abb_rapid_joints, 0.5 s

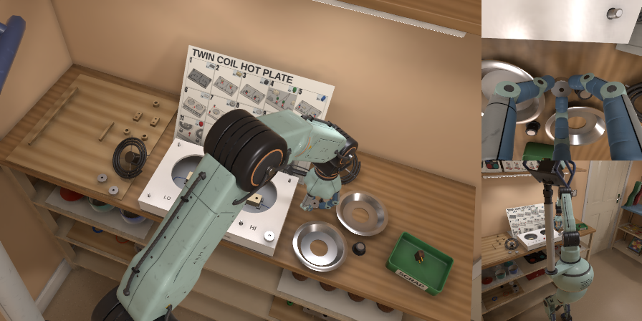R joints 27 32 93 5 47 -3, 465 -242 51, 0 0 -100, 89 -46 0, 21, tips 0 -19 146, 16 9 145, -16 9 146. Torso joints 275. Base. Camera -177 -218 1030, 57 17 -80, 35 -94 5
MoveAbsJ [26.9,31.9,93.4,4.8,47.5,-2.5], vmax, fine, tool0;
g_MoveTo 21.3;
Set_thumb [0.0,-18.9,145.6];
Set_index [16.3,8.9,145.4];
Set_middle [-15.9,9.3,145.7];
Set_torso [274.7];
Set_base [0.0,0.0,0.0];

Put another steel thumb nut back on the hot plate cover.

MoveAbsJ [24.0,28.4,92.7,4.4,51.5,-47.0], vmax, fine, tool0;
g_MoveTo 6.8;
Set_thumb [0.0,-4.3,138.5];
Set_index [-1.8,-1.2,135.1];
Set_middle [2.2,-1.6,135.6];
Set_base [0.0,0.1,0.0];
